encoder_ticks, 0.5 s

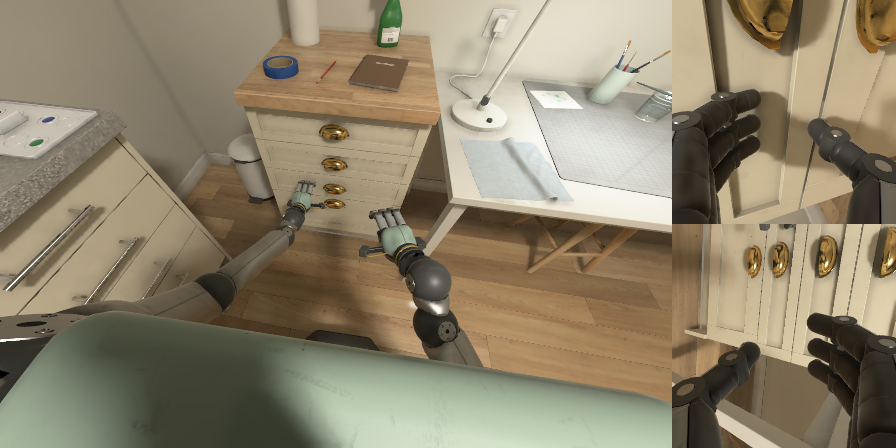R joints -14 16 -33 139 20 -58 -5, 477 -65 692, 81 30 -50, 47 17 87, 40, tips 0 -30 145, 23 28 146, 0 28 147, -23 28 147. L joints 23 15 -36 55 16 -8 33, 764 220 474, 94 -2 -34, -34 1 -94, 39, tips 0 30 144, 23 -27 146, 0 -28 146, -23 -28 147. Torso joints 488. Base. Head 8 56. Camera 122 10 1202, 55 8 -83, 14 -99 0
1888,2234,1672,3626,2281,1387,1996,40,0,-30,145,23,28,146,0,28,147,-23,28,147,2314,2216,1633,2671,2231,1962,2419,39,0,30,144,23,-27,146,0,-28,146,-23,-28,147,488,0,0,2048,2139,2684

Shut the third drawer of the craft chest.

1888,2234,1672,3626,2282,1387,1995,40,0,-30,145,23,28,146,0,28,147,-23,28,147,2245,2255,1637,2796,2251,1912,2406,60,0,40,144,23,-40,146,0,-39,147,-23,-40,147,488,0,0,2048,2137,2683
